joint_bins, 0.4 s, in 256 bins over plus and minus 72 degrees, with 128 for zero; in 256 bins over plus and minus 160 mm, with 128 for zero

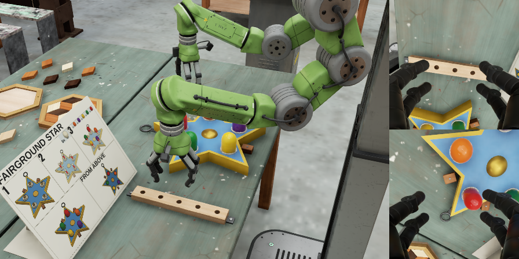R joints -12 4 37 72 119 149 2, 516 -103 199, 0 0 -100, -63 78 0, 79, tips 18 -48 146, 18 47 146, -18 47 146, -18 -47 147. L joints 30 -27 60 77 125 141 -78, 381 370 178, 0 -1 -100, 99 13 0, 69, tips 19 42 147, 18 -43 147, -18 -42 147, -18 43 146. Torso joints 847. Base. Camera 30 1187 941, 28 -77 -57, -94 -34 0

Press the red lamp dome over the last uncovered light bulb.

137 121 137 125 130 126 93 187 128 124 128 128 132 128 128 132 128 128 124 128 128 128 128 128 128 128 128 139 128 128 128 128 128 128 128 128 128 128 128 128 128 128 128 128
